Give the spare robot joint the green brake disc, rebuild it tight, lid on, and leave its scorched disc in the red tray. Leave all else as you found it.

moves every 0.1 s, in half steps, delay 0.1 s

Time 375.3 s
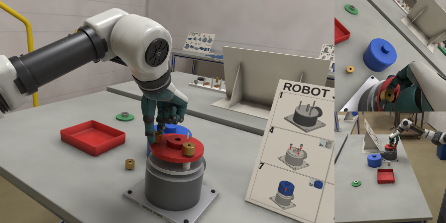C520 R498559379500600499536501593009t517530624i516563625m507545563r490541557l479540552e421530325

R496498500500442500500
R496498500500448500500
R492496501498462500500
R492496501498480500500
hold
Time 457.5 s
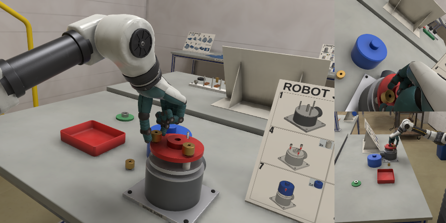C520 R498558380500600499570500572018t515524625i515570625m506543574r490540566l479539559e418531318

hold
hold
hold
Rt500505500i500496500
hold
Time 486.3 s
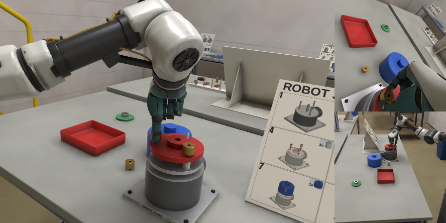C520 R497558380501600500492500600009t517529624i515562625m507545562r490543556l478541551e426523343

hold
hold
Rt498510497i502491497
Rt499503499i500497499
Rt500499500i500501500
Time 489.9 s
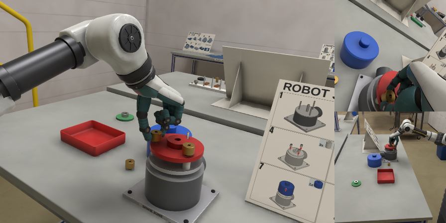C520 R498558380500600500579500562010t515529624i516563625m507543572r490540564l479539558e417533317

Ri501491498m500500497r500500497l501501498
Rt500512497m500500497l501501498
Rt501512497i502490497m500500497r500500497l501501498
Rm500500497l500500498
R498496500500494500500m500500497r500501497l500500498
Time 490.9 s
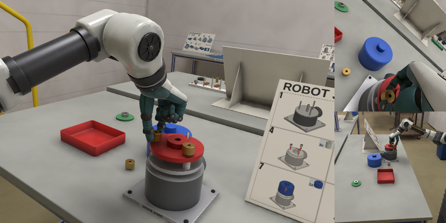C520 R497558380500600500546500589009t517529624i516563625m507544564r490542557l479541552e419530320

R498496502500430500500i501489496r499501499
R496496502500442500500t497513496
R496494500500446498500
R494494503500456498500
hold
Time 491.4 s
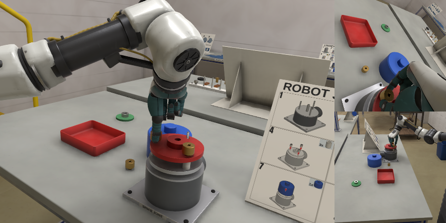C520 R498558379501600500492500600009t518530624i516563624m507545563r489542556l478542551e426524342

hold
hold
R494496499
hold
Rt497512497r500501500
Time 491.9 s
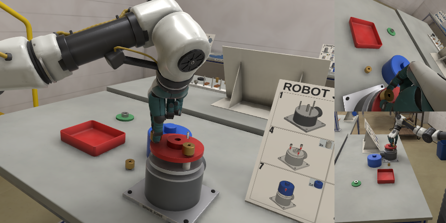C520 R497558379501600500486500599009t517530624i516563624m507545563r489542556l478542551e427520346

hold
hold
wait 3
Rt497512497
Rt499506499i501495499
Rt500499500i500501500
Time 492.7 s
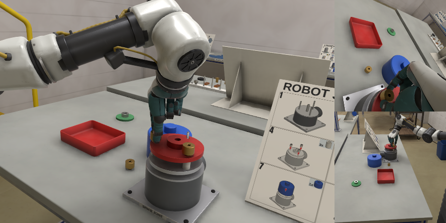C520 R497558379501600500486500599009t517530624i516563624m507545563r490543556l478542551e427520346

Rt500498500i500502500
Rt500496500i500503500
hold
Rt500497500m500500501
Rt499498500i499502500m500499505r500500503l500499501
Rt499498500m500498507r500498506l501498505
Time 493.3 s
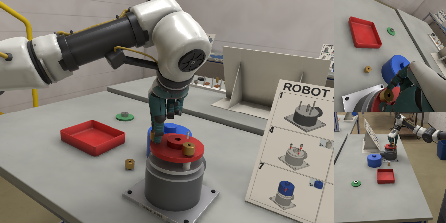C520 R498558380501600500486500599015t517526624i516567625m507545563r490543556l478542551e427520346

Ri500502501m499499507r500499504l500498504
Rt499499500i500502501m499500503r500498506l501498506
R496496498500514500500m500500502
R496496498500538500500m500500502r500498503l501499504
R494496499500558500500r500500502
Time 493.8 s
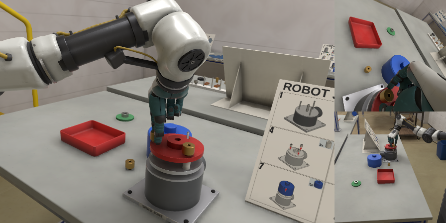C520 R498558380501600500489500599018t515524624i515570626m506543571r490541564l479539558e426521345

R492494499500568500500m500500502l500500501
R492494501500576500500m500501502r500500501
R494496503502584500500
R494498503502588500500
R496496502502586500500
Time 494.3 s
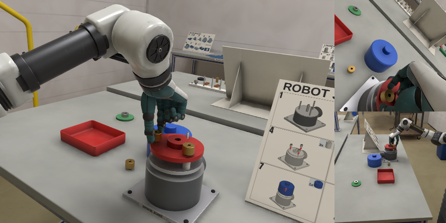C520 R497558380500600499546501589018t515524624i515570626m506543574r490540566l479539559e420530322

R496496502502562500500
hold
hold
hold
hold
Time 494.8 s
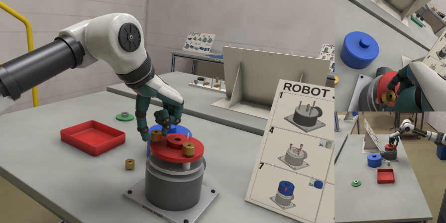C520 R497558380500600500579500562018t515524624i515570626m506544574r490540566l479539559e417532317

Rt500505500i500494500
hold
Rt500505500i500494500
Rt500501500i500497499
Rt500506499i501493498m500500499r500500499l500501499
Rt500508498i501492498m500500497r500500497l501500497
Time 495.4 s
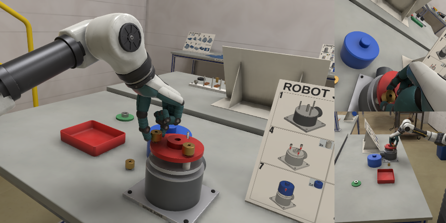C520 R497558380500600500578500562011t515528624i515564625m506544574r490540566l479539559e417532317

Rt500506498i500494498l501500497
Rt500506498i500494498m500500497r500500497l501500497
Rm500500497r500500497l500500498
Rt500507499i501493499m500500497l500500498
R498494498500488500500m500500497r500500497l500501498
R498494498500458500500m500500497r500501497l500501498
R498496498500428500500t500508498i501492498m500500497l500501498
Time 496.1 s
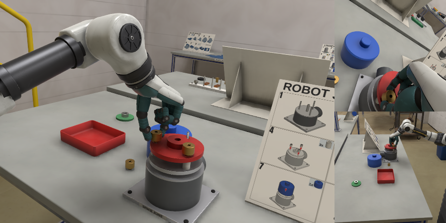C520 R497558380500600500577500564010t516529624i515563626m507544568r490540560l479539554e417532317

R498496498500414500500t499507498m500500497r500501498
R500496498500412500500t498506498i501494498m500501498r500501499l500501499
R500496500500420500500r500502499
R496496500500432500500i501493498r500501500
R494496501500442500500t499509498i502489497
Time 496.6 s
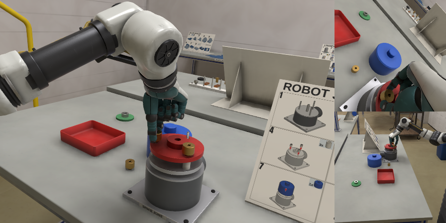C520 R498558380500600499522501598010t516529624i515563625m507545564r490542558l479541552e423529331

R494496501500448500500t499513497i502486496r500501499
R494496501500464500500t499513496m500500499l500501499
R492496501t499514496i502486495
Rt499513496i502487496m500500499
Ri502488496
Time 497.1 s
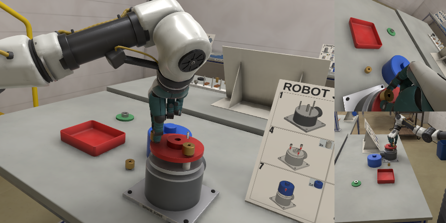C520 R497558380500600500486500599009t516529624i515562625m507545564r490543557l478542551e427519347

R494496501t499509498i502491498r500500499
Rt499505499i501495499
Rt500501500i500499500r500500501
Rt500499500i499502500r500500501
Rt500497500i499504500
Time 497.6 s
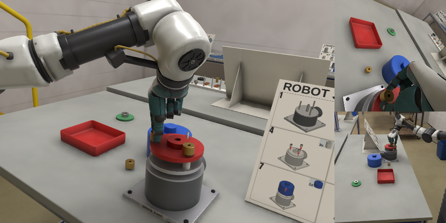C520 R497558380500600500486500599011t516528625i515563626m507545563r490543557l478542551e427520347

Rt500495500i500506500m500500502r500499502l500499501
Rt499495500i500506500m500499505r500498503l500498503
Rt499498500m500499504r500499503l501498506
Rm500499507r500497504l500499504
Rm499500506r500498504
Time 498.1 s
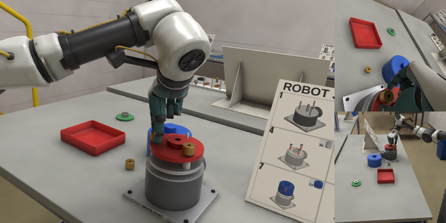C520 R497558380500600500486500599019t515523625i515570626m507544567r490541560l479540555e427520347

R494494499m500500502l500500502
R494494499500510500500m500500502r500500502
R494494499500530498500m500500502r500500502
R494496497500546498500l500500501
R492496497502554500500r500501501l500500501
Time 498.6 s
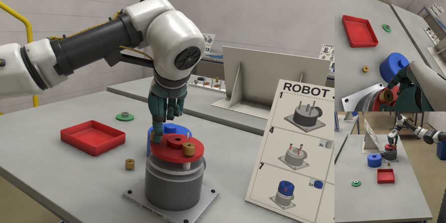C520 R497558380501600499499501600019t515523625i515571626m506543573r490539565l478540558e426523342

R494494499502564500500m500500501r500501501l501499502
R496496502502576500500
R496496504502584500500
R496496502502588500500
R496496502502580500500
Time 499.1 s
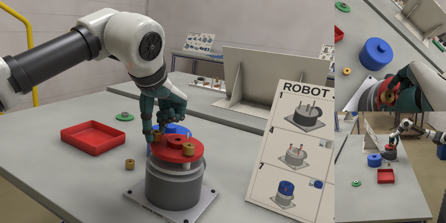C520 R497558380500600499556500583019t515523625i515571626m506543574r490540566l479539560e420530321

R496496502502552500500
hold
hold
Rt500502500i500498500
R498496498t500506500i500494500
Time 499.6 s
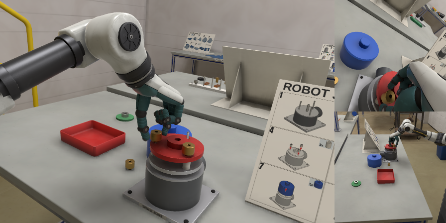C520 R498557380500600500579500562019t515523625i515571626m506543574r490540566l479539560e417532317

hold
Rt500505500i500494500
Rt500503499i500496499l500500499
Rt501508498i501493498m500500498r500500498l500500498
Rt501513496i502488496m500500497r500500497l500500497
Rt501514496i502488496m500500497
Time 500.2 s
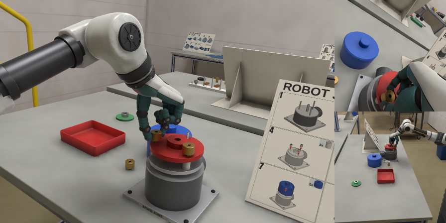C520 R498558380500600500579500562010t515529624i515563625m506543573r490540565l479539559e417532317

Rt501515496i502487496m500500497r500500497l501500497
Rt501514496m500500497r500500497
Rm500500497l501501498
R498496500500478500500m500500497r500500497l500500498
R496496500500446500500
R498498500500422500500m500500497r499500497l500500498
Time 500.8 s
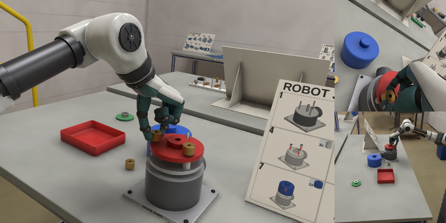C520 R497558380500600500576500565009t516529624i516563625m507543568r491540560l479540555e418532317

R498496500500414500500
R498496500500414500500m500500497r499501498l500501498
R498496502500424500500
R498496502500436500500
R498496502500444498500t497514496m500501499r500502499l500501499
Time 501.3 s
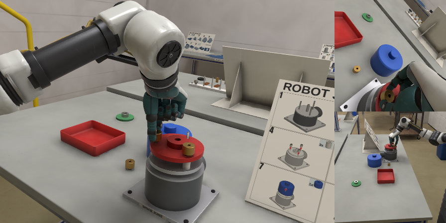C520 R497558380500600500518500598009t518529624i516562625m507544564r490540557l479540552e423528331

R496496502498452498500
R494496503498470500500
hold
hold
hold
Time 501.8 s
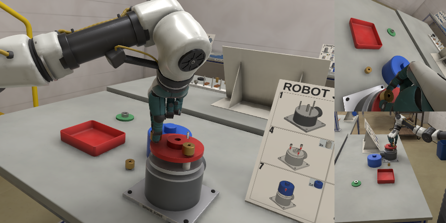C520 R497558380500600500485500599009t518529624i516562625m507544563r490542556l478541551e427519347

R494496501500500500500
Rt496514496r500501500l500501500
hold
hold
Rt497511497i501492497
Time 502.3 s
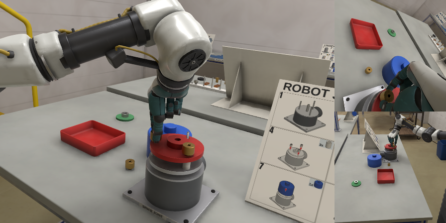C520 R497558380500600500485500599009t517529624i516562625m507544563r490543556l478542551e427519347

Rt499504499i500497499
Rt500499500i500501500
Rt500497500i500503500
Rt500496500i500505500
hold
hold
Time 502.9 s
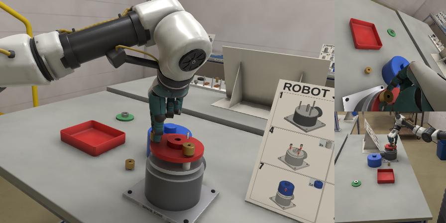C520 R497558380500600500485500599015t517525625i516565625m507544563r490543556l478542551e427519347

Ri500502501m500499503r500499502l500499502
Rt499500500m500500506r500500504l500499503
Ri500502500m500499507r500499505l501498505
R494496497500504500500t498500500m500500506r500499503l501499503
R496496496500520498500m500500505r500497504l501498503
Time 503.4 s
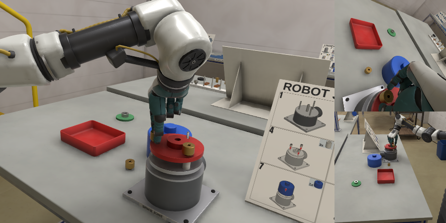C520 R497558380500600500485500599018t516524625i516569626m507544568r490542560l478541554e427519347

R496496498500536498500i499501500r500498503l501499504
R494496499500544498500r500499504l501499503
R494496501500544500500m499500501r500500502l500500502
R496496500500556500500r500500502l500500501
R498496500502572500500
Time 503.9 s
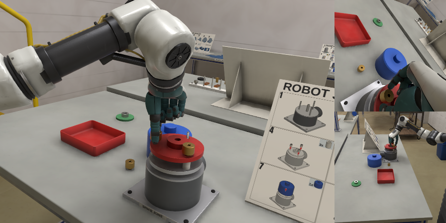C520 R497558380501600499513501599019t515524625i515570625m507544573r490540565l479539559e424528334

R496496498502584500500m500500501
R494496501502588500500
R494496503502582500500
R496496504502554500500
hold
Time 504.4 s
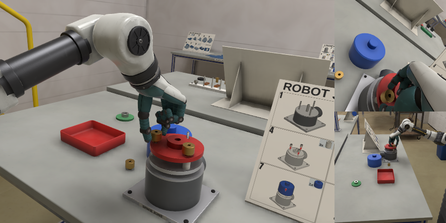C520 R498557380500600499572500569019t515524625i515570625m506543574r490540566l479539560e418531318

hold
R498496498500500500500
hold
hold
Rt500506500i500496500
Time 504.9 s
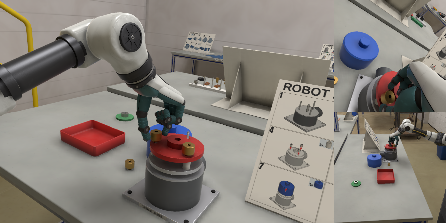C520 R498558380500600500579500562019t515524625i515570625m506543574r490540566l479539560e417532318

hold
Ri500496500
Rt500500499i500496500
Rt500503499i500499500
Rt501508498i501495499m500500499r500501499l500500499
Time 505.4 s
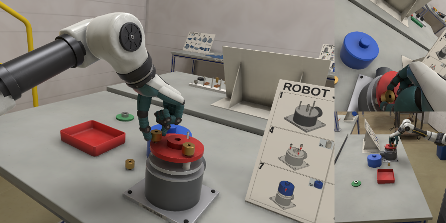C520 R498557380500600500578500562013t515527625i515566625m506543574r490540566l479539560e417532318

Rt501513497i501491497m500500497r500500497l500500497
Rt501515496i502488496l501500497
Ri501490497m500500497r500500497
Rt501515496m500500497r500500497l501501497
Rm500500497r500500497
Rm500500497r500500497
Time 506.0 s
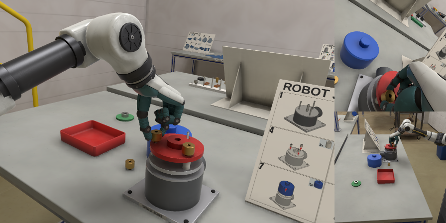C520 R498558380500600500578500562009t515529624i516563624m506544570r490540562l479539556e417532318

Rm500500497r500500497l500500498
hold
R498496500500482500500t501514496i502490497m500500497r500501498l500500498
R500496500500450500500
R500496500500424500500
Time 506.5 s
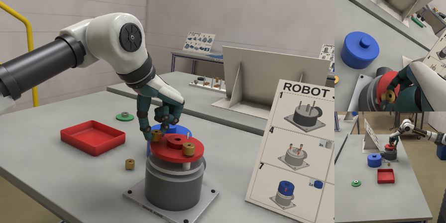C520 R497558380500600500576500565009t516529624i516563624m506544566r491540558l479540553e418532318

R500496500500414500500t500514496i501490497m500501498r499501499l500501499
R498498502500412498500
R498498502500422498500
R496496502500434500500t497513496r500501499l500501499
R496496502500444500500
